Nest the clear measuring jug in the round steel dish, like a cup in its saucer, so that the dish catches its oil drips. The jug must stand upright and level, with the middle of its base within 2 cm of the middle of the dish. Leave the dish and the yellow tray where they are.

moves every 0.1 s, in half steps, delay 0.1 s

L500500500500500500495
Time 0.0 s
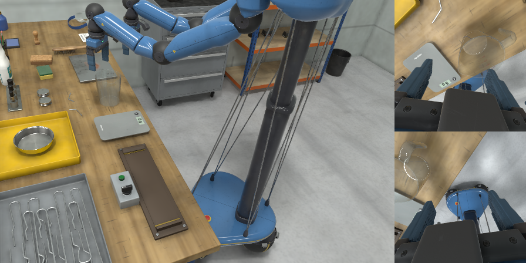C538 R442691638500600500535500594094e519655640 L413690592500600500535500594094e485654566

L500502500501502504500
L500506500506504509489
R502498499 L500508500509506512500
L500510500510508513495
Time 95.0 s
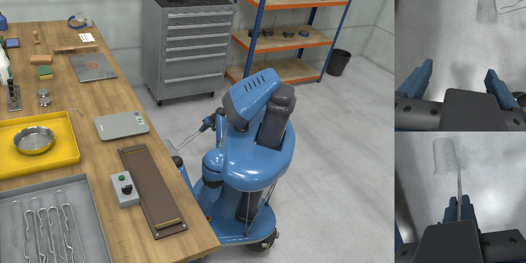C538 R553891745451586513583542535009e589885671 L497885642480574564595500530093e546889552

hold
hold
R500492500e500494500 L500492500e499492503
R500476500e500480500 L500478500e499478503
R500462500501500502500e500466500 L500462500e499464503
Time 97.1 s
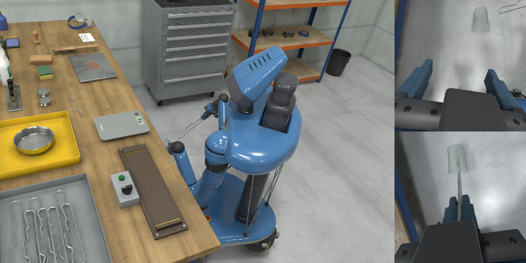C538 R553862745450586513583543535009e589857672 L497857642480574564595500530093e546862552

R485498489501494504500 L501496508503492490496
R479498485502492506500 L501496513506490487500
R478498483503492507500 L501498513506490487491
R477498481503492507500 L501498513505488485500
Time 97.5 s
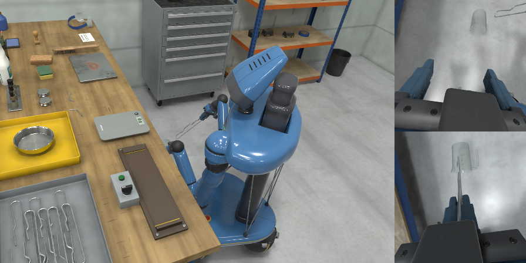C538 R550862743447584512580545539009e589858671 L497857644482574565593492536085e545861554

R476496482503490507500 L501496514505486485495
R475496480505490507500 L504496516506486483500
R473496476503490507500 L504496516506486483495
R473496474504488509500 L502496516505484481500
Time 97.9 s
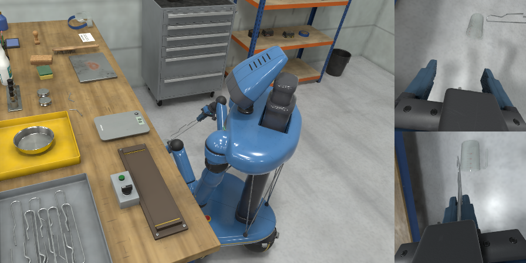C538 R544862738442581510575547546009e588859667 L498856648484574566587479545075e544861556

R473496474504488509500 L501494519507484480495
R472496472504490509500 L501494519507484480500
R471494471504488509500 L503494518506484478495
R470494469502488510500 L503494518506482478500
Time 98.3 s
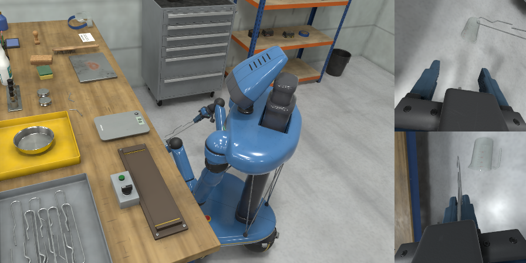C538 R538862732436577507567551554009e588860663 L498855652487573567576464554065e542860558

R470494469503488512500 L501494519506482478496
R472492466504488511500 L502494521506482476500
R473490465504488511500 L504492520506482476495
R473490465503488512500 L504492520506480476500
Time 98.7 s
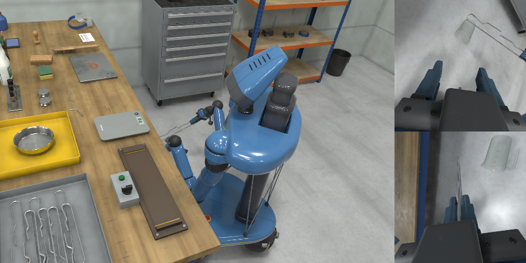C538 R531860725430572503558554561009e588861659 L499854656491572569560449562056e540859562

R474490463503486512500 L502494521506480476495
R475490465503486512500 L502492521505482474500
R475490465502488510500 L504492520505482474495
R477488464502490510500 L505492517503482475500
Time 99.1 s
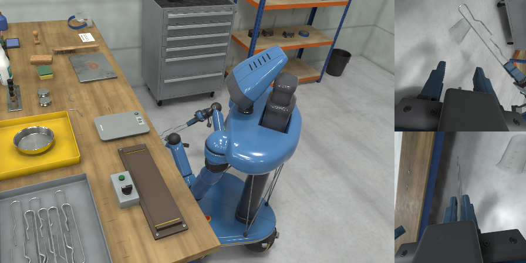C538 R526858717424565497547557567009e588862654 L499853661494571570539437567046e538858565

R479488463503490512500 L506492519503482475495
R479488463503488512500 L504492520504482477500
R481488462503488512500 L503492518504482477495
R483488464501490513500 L505492517503484475500
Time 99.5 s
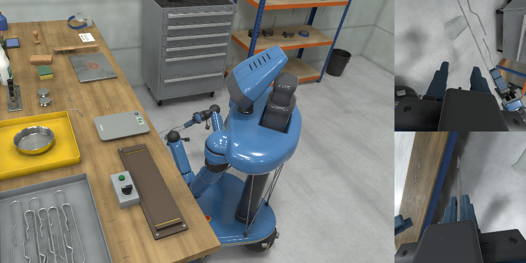C538 R520856709420559492536559572009e589862650 L500851665497570571517430569036e537857568

R483488464501490513500 L505492517504484477496
R484488465502490510500 L505490517502484478500
R487486467502490510500 L504490516502484478495
R487486468500492511500 L502492516503484480500
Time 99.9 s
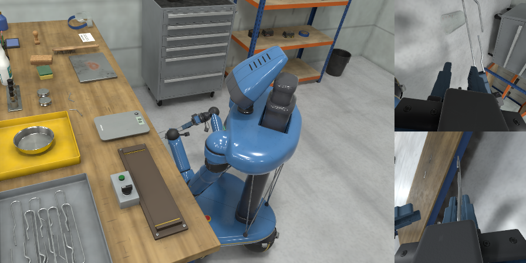C538 R517854701416553486526560575009e590863645 L501849669501569572495428569027e535855571

R487488468500492511500 L503494514503486480495
R490488470501492508500 L503492514501488480500
R493488472501492508500 L503492514502488482495
R494488474499494509500 L504492511500488485500
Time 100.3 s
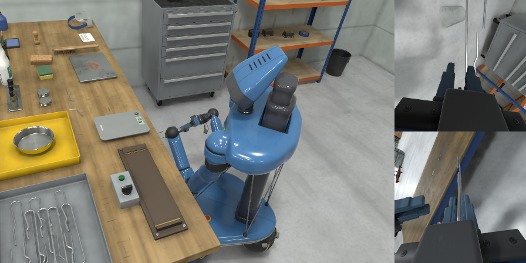C538 R514851694414548481517561577009e592863642 L502848672504568573476429567017e534854573

R492488475499494509500 L504494509500490485495
R494490479501494508500 L504494509501490487500
R495490483500496506500 L501494508500492489500
R498494490 L502496506500496494500
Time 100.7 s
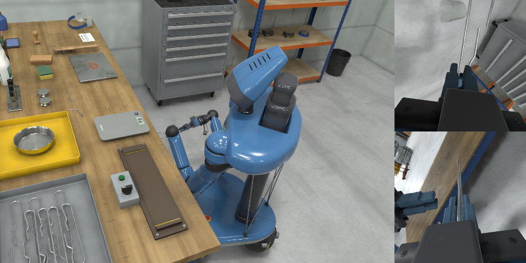C538 R513849689412543477510562578009e593863639 L503846675505567574463432564011e533853575

hold
R500498500
hold
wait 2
L500506506
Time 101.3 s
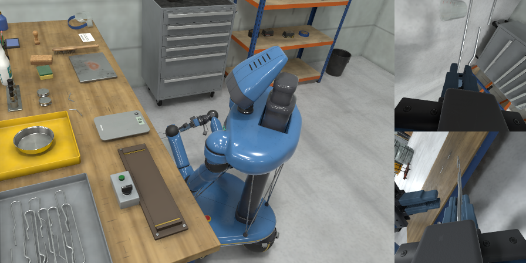C538 R513848688412542477510562578009e593863639 L503846675506567574461433564011e533853576

L501514514
L502518521
L501522525
L501522525
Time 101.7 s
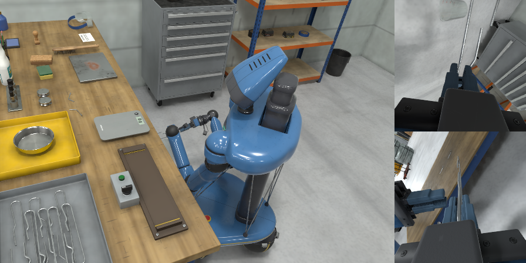C538 R513848689412542477510562578009e593863639 L503850679506567574462433564011e534853576

L501520523
L501518519
L502514516
L501510514
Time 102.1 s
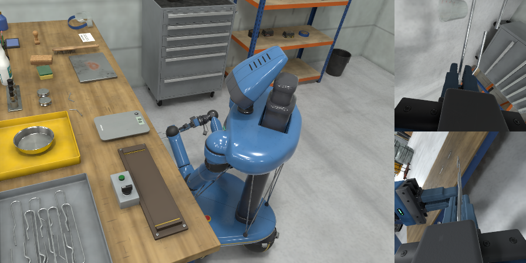C538 R513848689412542477510562578009e593863639 L504854684506567574462433564011e534852578

L500508511
hold
hold
L500500500502500499489
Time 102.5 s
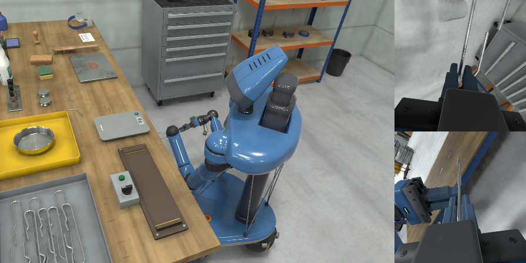C538 R513848689412542477510562578009e593863639 L504856686506567574462433564011e534852579

hold
hold
hold
hold
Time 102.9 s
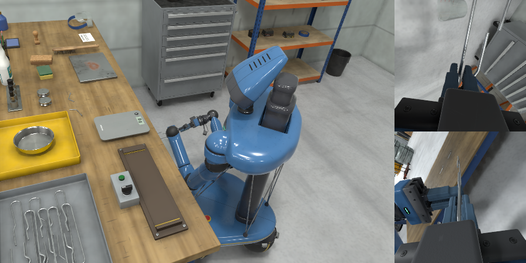C538 R513848689412542477510562578009e593863639 L504856686506567574461433563008e534852579

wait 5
R499500498500500500519
hold
hold
hold
hold
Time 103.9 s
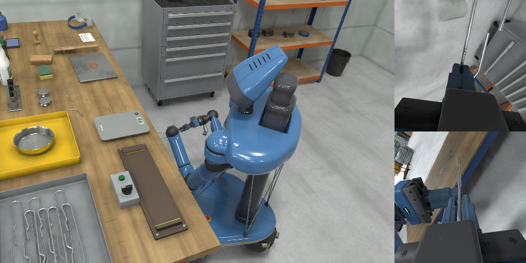C538 R513849688412542477510562578019e593863639 L504856686506567574461433563004e534852578

hold
hold
hold
R507496502
R517492504
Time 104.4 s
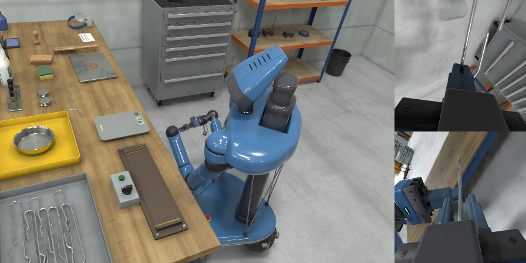C538 R513848688412542477510562578028e593863639 L504856686506567574461433563004e534852579

R526488507500500500505
R533486508
R539484511500500500509
R542482509
